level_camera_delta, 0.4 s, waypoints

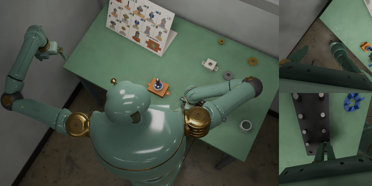R 134 1662 504, 0 100 0, -34 0 -94, 10. L -539 1298 657, 0 100 0, 100 0 0, 110. Base. Camera 2548, -9 94 34, 100 9 0

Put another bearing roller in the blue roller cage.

R498476502500500500490 L500500500 B500500500
